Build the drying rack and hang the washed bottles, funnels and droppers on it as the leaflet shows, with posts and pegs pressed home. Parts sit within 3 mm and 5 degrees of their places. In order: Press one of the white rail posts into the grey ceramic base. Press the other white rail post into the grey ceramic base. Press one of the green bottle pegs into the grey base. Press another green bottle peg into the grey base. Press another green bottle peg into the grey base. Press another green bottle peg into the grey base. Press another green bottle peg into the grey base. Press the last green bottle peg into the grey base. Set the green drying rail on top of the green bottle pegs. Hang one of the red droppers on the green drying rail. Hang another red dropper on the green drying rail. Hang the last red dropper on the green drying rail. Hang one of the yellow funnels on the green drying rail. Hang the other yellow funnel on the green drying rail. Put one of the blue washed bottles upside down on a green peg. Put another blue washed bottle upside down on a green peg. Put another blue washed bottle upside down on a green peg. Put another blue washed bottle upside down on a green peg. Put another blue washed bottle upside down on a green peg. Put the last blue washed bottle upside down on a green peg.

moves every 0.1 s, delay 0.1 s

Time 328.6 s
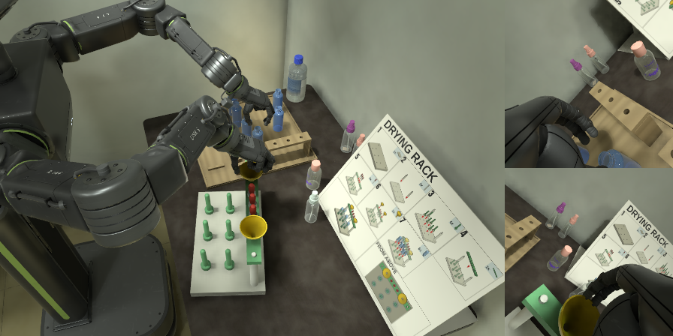C549 R495674402500600498599500515051t513507605i520571605m505571605r492535550l482534545e450608329 L500690461500600500401500484031t512482604i520439605m505439606r491466555l482467550e425635512

L499516502t500501500i500499500r500500501l500500501
L499515502m500499500
L499513501t500502500i500499500
hold
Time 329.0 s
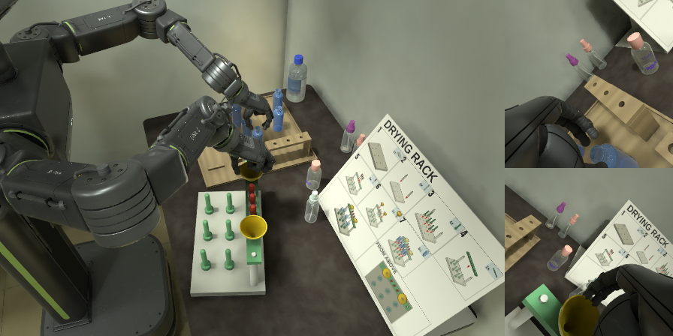C549 R495674402500600498599500515051t513507605i520571605m505571605r492535550l482534545e450608329 L500695461500600500401500484027t513480604i520441605m505441605r492466556l482467550e425638513

L499504500
hold
hold
hold
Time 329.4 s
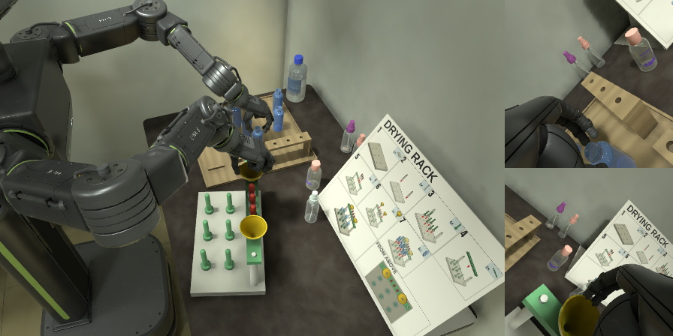C549 R495674402500600498599500515051t513507605i520571605m505571605r492535550l482534545e450608329 L500697462500600500401500484028t513481604i520440605m505440605r491466556l482467550e425639512

hold
hold
L499499501
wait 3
Rt500503500i500498500m500499500 Lt500496500i500504500m500505500
Rt500501500i500499500m500499500
Rt500499500i500501500m500501500 Li500504500m500505500
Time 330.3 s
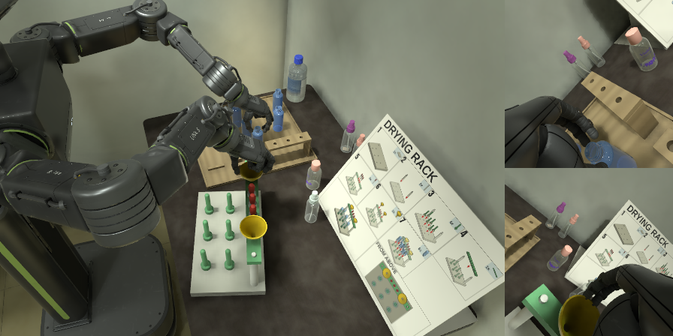C549 R495674402500600498599500515052t513507605i520571605m505571606r492535550l482534545e450608329 L500697462500600500401500484024t513479604i520442605m505443605r491466556l482467550e425639512

Rt500498500i500502500m500502500 Lt500497500i500504500m500505500
Rt500498500i500503500m500503500 Lt500497500i500504500m500505500
Rt500497500i500503500m500503500 Li500504500m500505500
Rt500494500i500507500m500507500r500500502l500500501 Lt500502500i500505500m500500499
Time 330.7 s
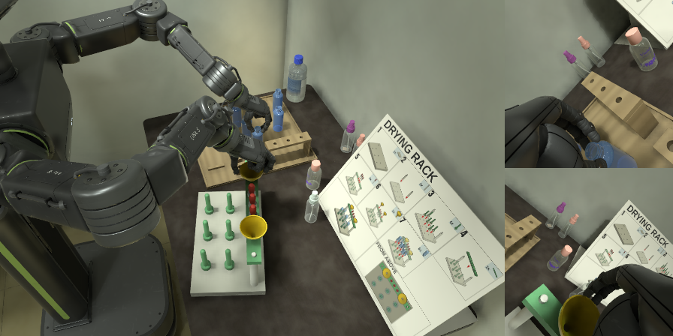C549 R495674402500600498599500515057t513505605i520573605m505573606r492535550l482534545e450608329 L500697462500600500401500484016t513476604i520447605m506448606r491466556l482467550e425639512

Rr500499503l500499503 Li500505500m500500499
Rr500498503l500499503 Lt500501500i500505500
Rr500499502l500499503 Lt500496500i499500500m500501500
Rr500500502 Lt501493499m500502500r500500498l500500498
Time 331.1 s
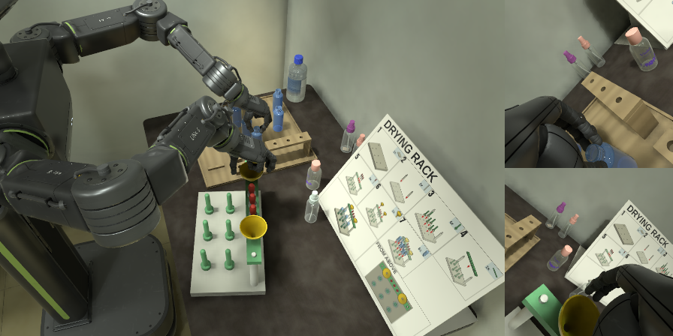C549 R495674402500600498599500515068t513499605i520579605m505580606r492533553l482533548e450608329 L500697462500600500401500484016t512478604i520452606m506449605r491466556l482467550e425639512

Rr500501502l500500502 Li500500499
Li500504499m500503500r500500497
Lt500496499m500503499l501500498
R498498500 Lt500495499i499504499r500500498
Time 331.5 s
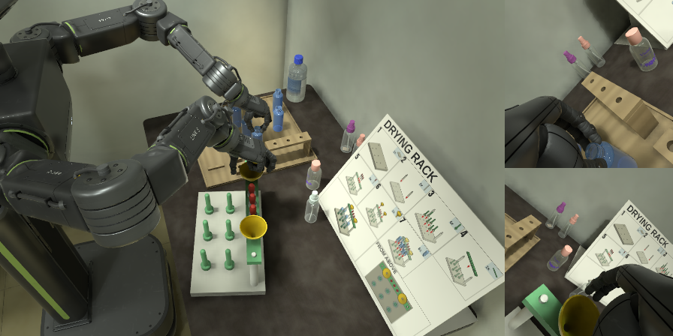C549 R495674402500600498599500515069t513499605i520580605m505580606r492534555l482533550e450608329 L500697462500600500401500484014t513476604i520450606m506449605r491466553l482467548e425639512

R498495500 Lr500499498l500499498
R499490500
R499484500
R499477499
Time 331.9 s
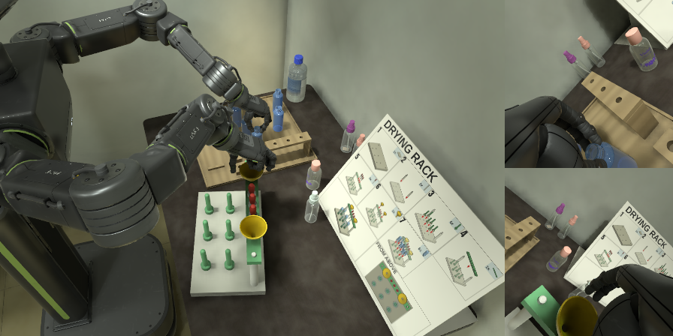C549 R495672402500600498599500515069t513499605i520580605m505580606r492534555l482533550e450607329 L500697462500600500401500484013t513476604i520451605m506450605r492466551l482466546e425639512

R499471499
R499468499
R499468499e493487499
R499471499
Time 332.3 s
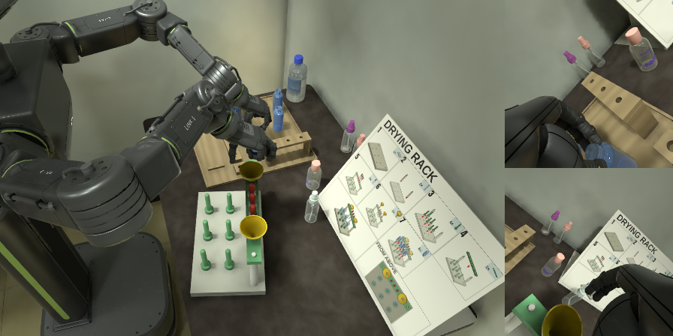C549 R495663402500600498599500515069t513499605i520580605m505580606r492534555l482533550e448605328 L500697462500600500401500484013t512476605i520451605m506450605r492465551l482466546e425639512

R499477500
R498484501
hold
hold
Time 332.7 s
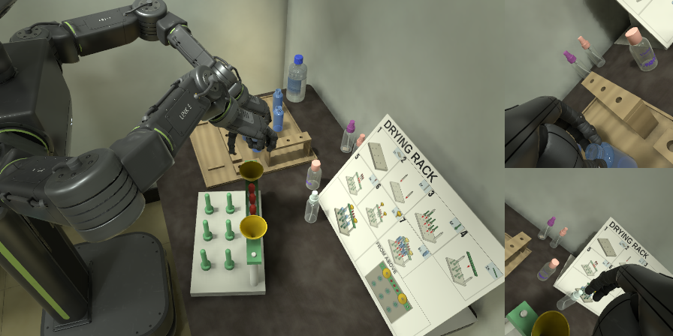C549 R495656402500600498599500515069t513499605i520580605m505580606r492534555l482533550e446601327 L500697462500600500401500484013t512476605i520451605m506450605r492465551l482466546e425639512

hold
R499499500
hold
Rt500502500i500498500m500498500 L499499501
R499500502501500501500t500508500i500492500m500492500 L499495501
R498500503502500501500t500504500i499500500m500499500 L499490501
R497500505503500501500t500506500i500498500m500498499r500500499l500500499 L499481501
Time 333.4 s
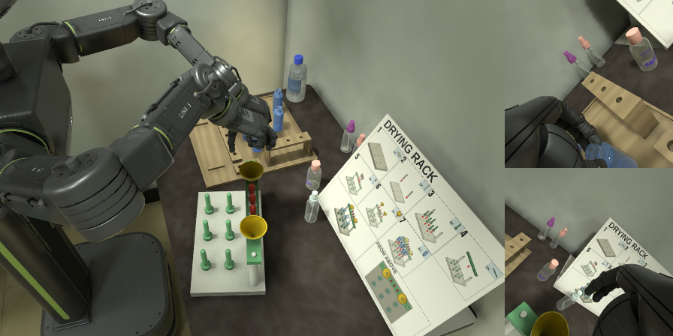C549 R495655402500600498599500515063t513502605i520576605m505577606r492534555l482533550e446601328 L500697462500600500401500484013t512476604i520451605m506450605r492465551l482466546e425639513

R497500507504500500500t499501500i500498500m500498500r499500500l501500500 L499473500
R497500508505500500500t499504500m500495500 L499463500e499481501
R497501510506500501500t500504500i500496500m500495500r500500501 L498458499e499477500
R497502511508500501500i500496500m500495500 L498454499
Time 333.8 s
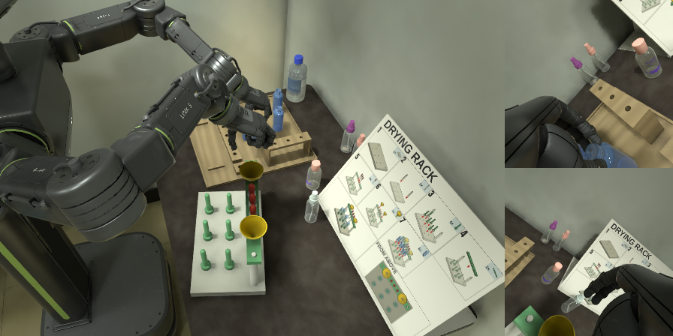C549 R494656404499600502599500515055t512506605i520574606m505573605r491534555l482533550e446602328 L500689462500600500401500484013t512476604i520451605m506450605r492465551l482466546e424635513

R497502513510500501500i500496500m500497500 L498455500499500500500
R496503515511500501500t500504500i500498500m500498500r500500499l500500499 L497462502495500500500
R496503516511500502500t500501500i500499500r499500500l499500500 L495472505490499499500
R496504518512500502500t500503500i500498500m500498500r500500499e504505501 L493483507484498499500
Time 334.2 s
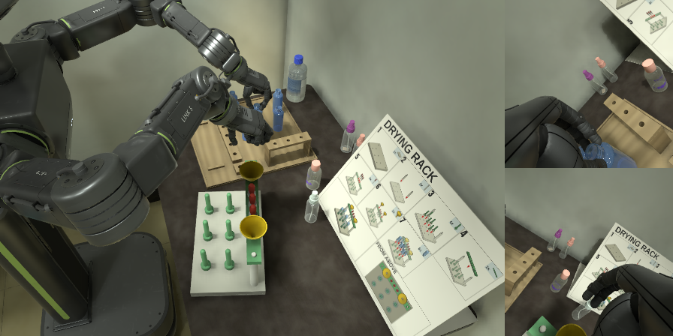C549 R494656409498599513599500515047t513510605i520569606m505569605r492534555l483533550e447604327 L499675462500600498401500484013t512476604i520451605m506450605r492465551l482466546e423628514

R495504519513500502500t500499500i500499500m500501500r500500501 L491491509481498499500
R495504519513500502500m500501500l501500500 L491496509479498499500
R495504519513500502500 L491497510478498498500
R494505519514500502500 L491498509478498498500
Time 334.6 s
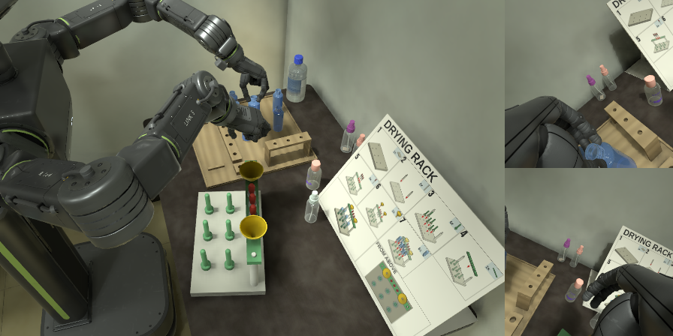C549 R493658415495596526599500515045t513511605i520568606m505569605r492534556l482533550e448606328 L497670464501598479402498482013t512476604i520451605m506450605r492465551l482466546e417630521

R494505519514500502500 L490499509477498499500
R494505519514500502500 L490499509478498499500t501493498m499503499r500499499l500500499e477513519
R495504518514500502500 L490499509478497499500t501492498r500499498
R495504518513500502500 L490499509478497499500
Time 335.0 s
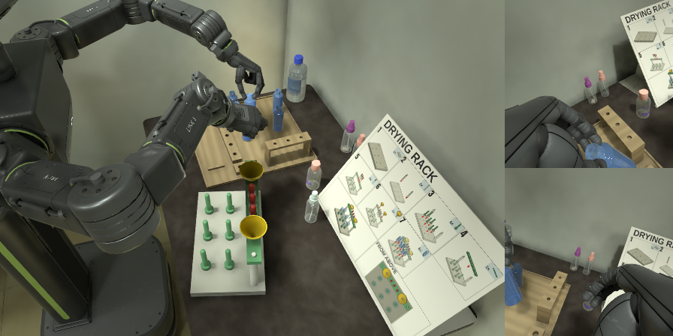C549 R491659422493591541599501515046t513510605i520568606m505569605r492534556l482533550e450609328 L494670466504589454402494481013t512476604i520451605m505450605r492465551l482466546e409635528

R496504518513500502500 L490499508477498499500l501500499
R496504519513500502500 L491499508477498499500r500500499
R496505520514500502500e507513505 L490499508478498498500
R495505520514500502500 L490499508478497498500i500504499
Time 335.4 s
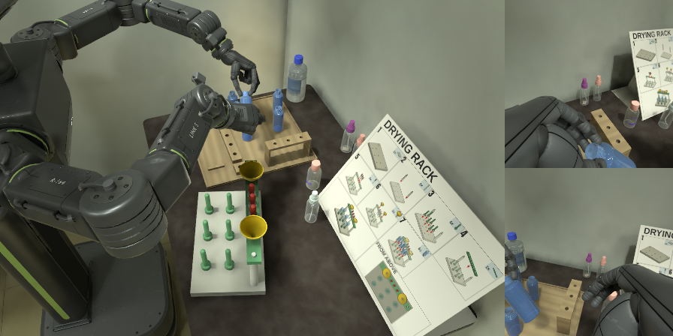C549 R490661429491584554599501515046t513510605i520568606m505569605r492534556l482533550e452614328 L492669468506574433403490480013t513475604i520451606m505450605r492465549l482466545e402640533

R495505520514500502500 L490499507478497498500
R495506520514500502500 L490499507478497499500
R496507519513500502500 L490499507478498499500
R496506518513500502500 L490500507478498499500
